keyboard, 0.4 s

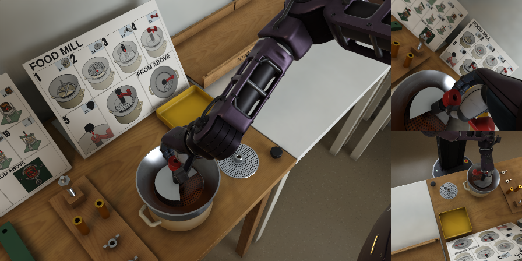R -41 606 380, 0 100 0, -69 0 72, 21, tips 13 22 104, 20 58 105, 5 55 105, -9 36 47, -18 36 42. Base. Camera 804, 0 79 61, 100 0 0

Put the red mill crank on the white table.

> d1 r11 x15 thumb 1 2 -1 index 0 -1 0 middle 0 -1 0
